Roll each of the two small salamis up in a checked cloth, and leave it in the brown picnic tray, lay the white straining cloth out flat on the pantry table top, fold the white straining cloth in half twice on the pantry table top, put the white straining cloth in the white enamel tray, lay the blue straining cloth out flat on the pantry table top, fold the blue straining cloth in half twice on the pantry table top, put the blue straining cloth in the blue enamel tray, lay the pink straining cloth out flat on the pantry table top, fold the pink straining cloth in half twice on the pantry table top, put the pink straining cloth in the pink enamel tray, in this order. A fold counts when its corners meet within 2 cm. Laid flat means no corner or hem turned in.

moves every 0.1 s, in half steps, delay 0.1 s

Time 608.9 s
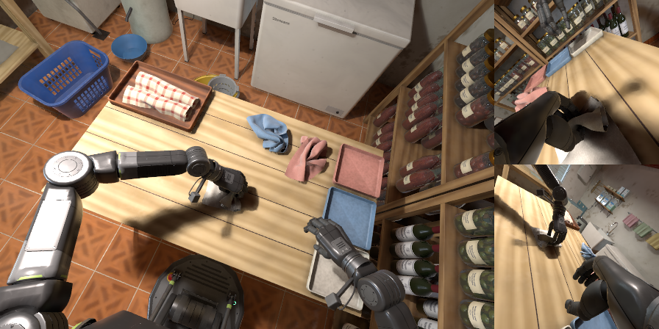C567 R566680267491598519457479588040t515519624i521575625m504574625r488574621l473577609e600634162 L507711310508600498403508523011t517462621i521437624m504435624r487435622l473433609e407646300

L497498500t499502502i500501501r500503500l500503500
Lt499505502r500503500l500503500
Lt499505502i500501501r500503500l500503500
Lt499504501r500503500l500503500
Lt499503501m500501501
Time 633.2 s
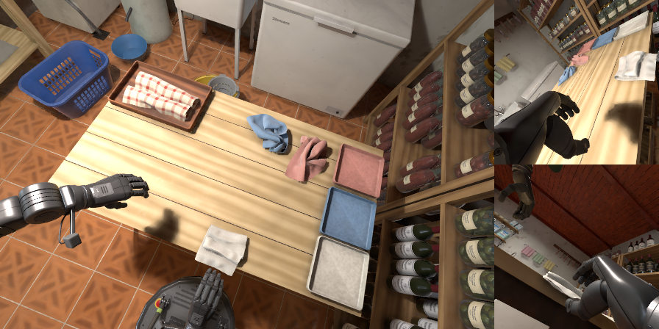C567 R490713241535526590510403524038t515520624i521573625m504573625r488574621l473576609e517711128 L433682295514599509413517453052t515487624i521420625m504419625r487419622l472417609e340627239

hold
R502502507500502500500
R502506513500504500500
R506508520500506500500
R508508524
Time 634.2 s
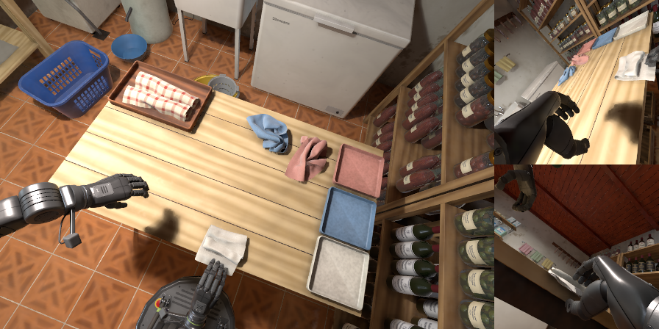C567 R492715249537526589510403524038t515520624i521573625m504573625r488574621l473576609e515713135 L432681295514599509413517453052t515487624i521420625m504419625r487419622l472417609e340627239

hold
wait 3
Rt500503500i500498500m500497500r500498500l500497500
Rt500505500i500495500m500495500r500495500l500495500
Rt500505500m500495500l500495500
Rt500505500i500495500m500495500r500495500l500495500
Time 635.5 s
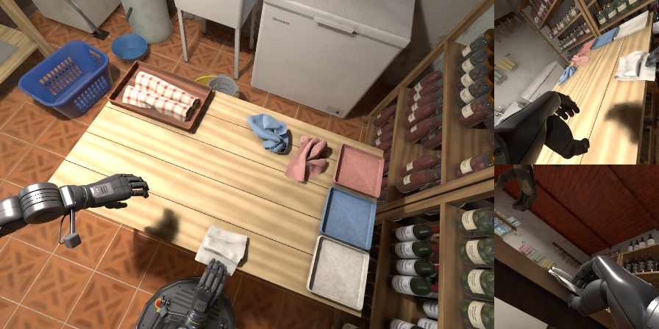C567 R492715249537526589510403524018t515530624i521563625m504563625r488564621l473565609e515713135 L432681295514599509413517453052t515487624i521420625m504419625r487419622l472417609e340627239

Rt500505500i500495500m500495500r500495500l500496500
Rt500505500i500495500m500495500r500495500l500495500
Rt500505500i500495500m500494500r500495500l500495500
Rt500505500i500494500m500494500r500495500l500495500
Rt500505500i500493500m500493499r500495500l500495500
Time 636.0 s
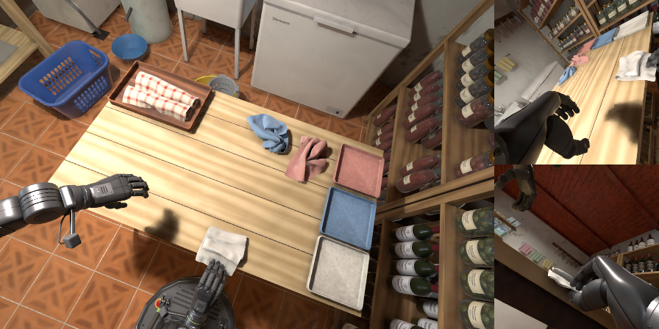C567 R492715249537525589510403523006t515536625i521557626m504557627r488556622l472557609e515713135 L432681295514599509413517453052t515487624i521420625m504419625r487419622l472417609e340627239

Rt500506500i500492499m500497499r500495500l500495500
Rt500507500i500491498m500498498r500495500l500495500
Rt500509499i500495498r500495500l500496500
Rt500507498i500494498m500497498
Rt501511496i499491497m500495498
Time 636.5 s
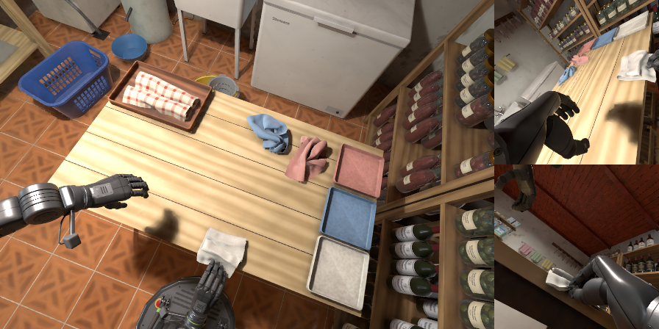C567 R492715249537525589510403523001t515540626i522554627m504556626r488549622l472550609e515713135 L432681295514599509413517453052t515487624i521420625m504419625r487419622l472417609e340627239

Rt502516493i498487495m501493497
Rt502520491i498485494m501492497
Rt502520492
hold
Rm500495498
Re506502508
Re531502526
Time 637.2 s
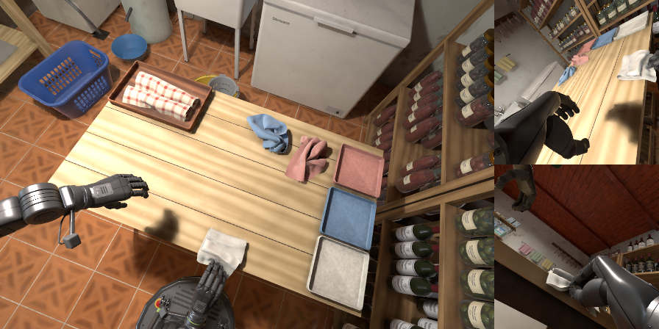C567 R492715249537525589510403523000t515540625i521553626m504553625r488547622l472549609e515713135 L432681295514599509413517453052t515487624i521420625m504419625r487419622l472417609e340627239

Re554500545
R504502504e563496556
Re560492561
Re555488564
Re551486569
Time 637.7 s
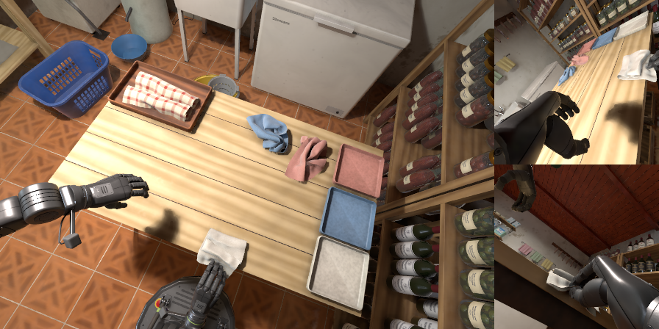C567 R492715249537525589510403523000t515540625i521553626m504552625r488547622l472549609e527712145 L433681295514599509413517453052t515487624i521420625m504419625r487419622l472417609e340627239

Re547482570
Re541480573
Re535476574
Re530474577
Re524472577
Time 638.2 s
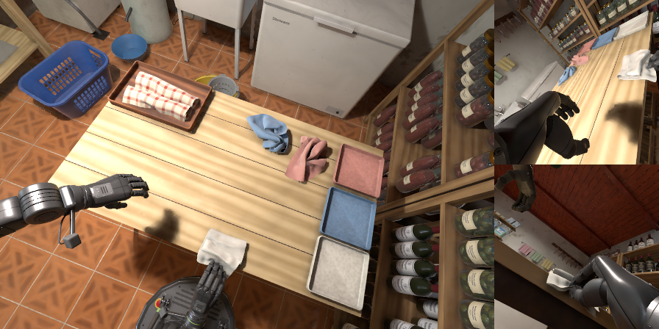C567 R492715249537525589510403523000t515540625i521553626m504552625r488547622l472549609e539708162 L432681295514599509413517453052t515487624i521420625m504419625r487419622l472417609e340627239

R506494508493502502500e521474560
R508482512486502506500e518482530
R512468519479502508500e520484513
R514456524474500511500
R517444529472500512500
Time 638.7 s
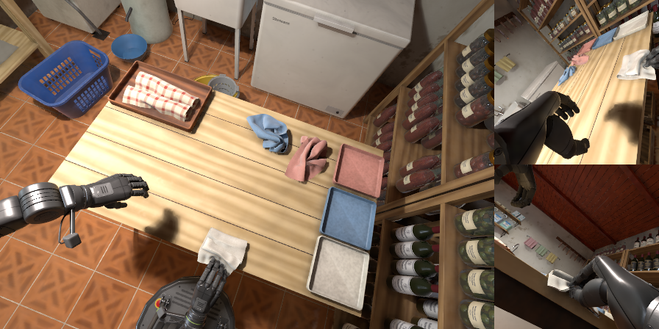C567 R493712250537537586514407534000t515540625i521553626m504551625r488547622l472549609e544702173 L432681295514599509413517453052t515487624i521420625m504419625r487419622l472417609e340627239

R521438536471500514500
R517444529468500514500
R514442524469500513500e511482529
R512438522469498513500e507480537
R511436524469498513500e505478542
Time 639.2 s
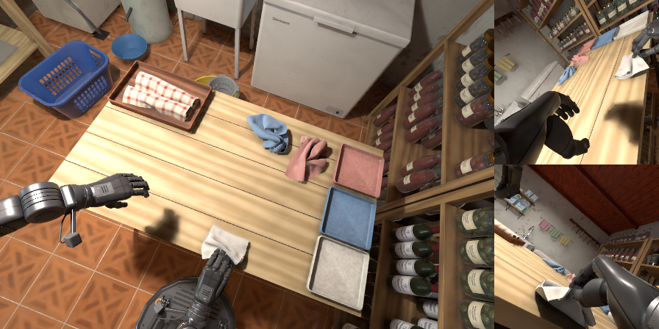C567 R496698257531562572524422557000t514540625i521552626m504551625r488547622l472549609e549698178 L433682295514599509413517453052t515487624i521420625m504419625r487419622l472417609e340627239

R512436525469498513500e498478547
R514436526469498513500e494476551
R514438526469498513500e491472554
R512438525469498513500
R512436522471498511500
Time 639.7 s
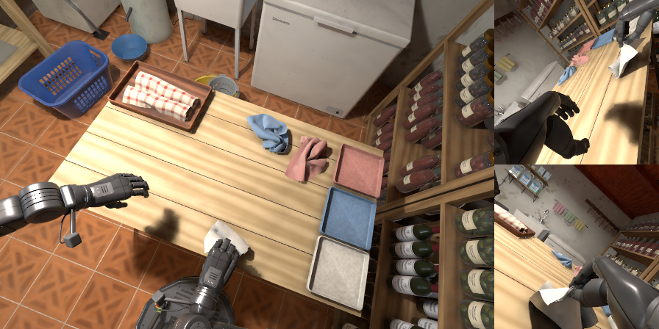C567 R499683264521582553531443576000t514540625i521552626m504551625r488547622l472549609e548692190 L433681295514599509413517453052t515487624i521420625m504419625r487419622l472417609e340627239

R512436519471498511500
R508444512478498509500
R504460504486498506500
R503470500490500505500
R500472497492500503500e504468528
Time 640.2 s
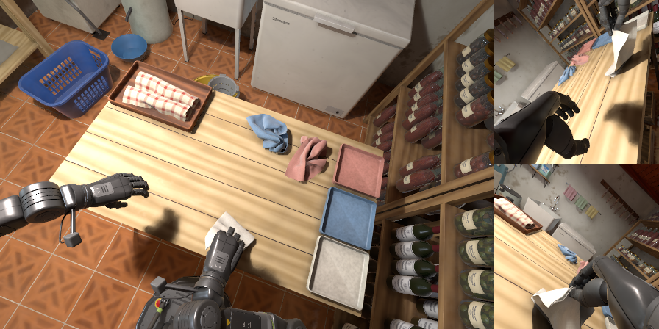C567 R500671267513593535533462586000t514540625i521552626m504551625r488547622l472549609e544684202 L432682295514599509413517453052t515487624i521420625m504419625r487419622l472417609e340627239

R492468500494496503500e555404540
R503468500492498503500e591346540
R513456498485504505500e571350535
R511440497479504508500e528388529
R503430497478500509500e509404525
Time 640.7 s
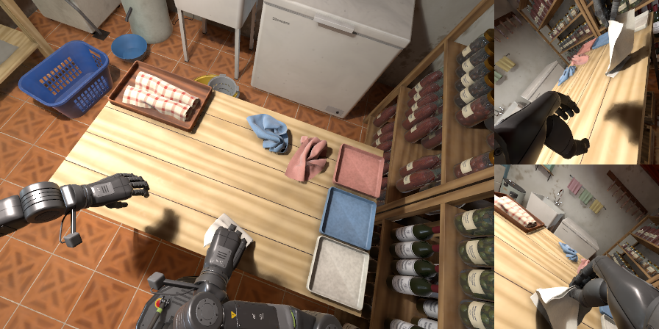C567 R500662266510596526534472590000t514540625i521552626m504551625r488547622l472549609e555660211 L433682295514599509413517453052t515487624i521420625m504419625r487419622l472417609e340627239

R501428499478500509500e508406518
R503430497478500509500e503412514
R504434496481500509500e500424508
R504452496486500506500e499444504
R503466497490500505500e499458501
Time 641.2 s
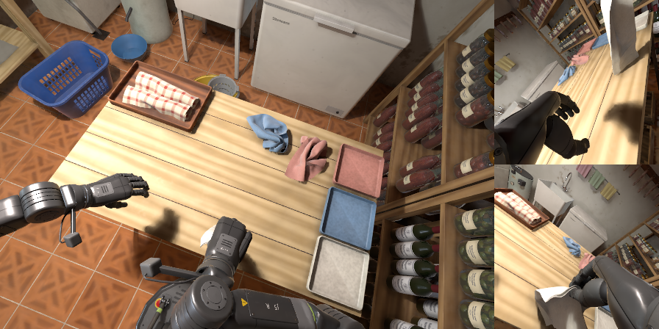C567 R500645266503600508536491593000t514541625i521553626m504551625r488547622l472549609e557637215 L433682295514599509413517453052t515487624i521420625m504419625r487419622l472417609e340627239

hold
hold
R503498497
hold
hold
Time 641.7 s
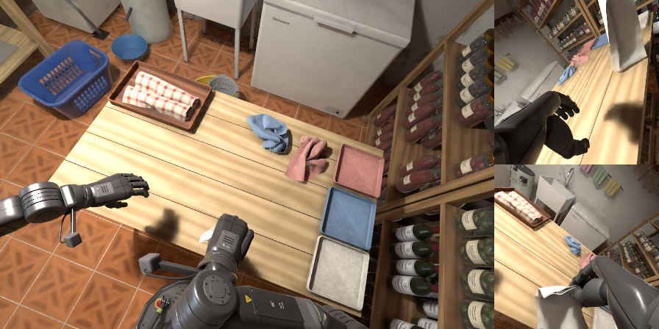C567 R500643266502600505536495593000t514541625i521553626m504551625r488547622l472549609e557632215 L433682295514599509413517453052t515487624i521420625m504419625r487419622l472417609e340627239

hold
hold
R503498494
R501496493
hold
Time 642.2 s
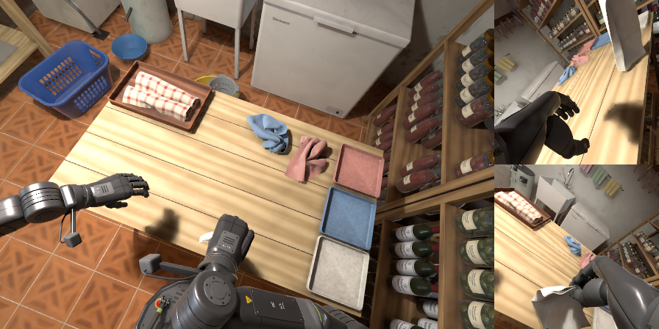C567 R501643265502600505536495593000t514541625i521553626m504551625r488547622l472549609e557632215 L433682295514599509413517453052t515487624i521420625m504419625r487419622l472417609e340627239

hold
hold
hold
hold
hold
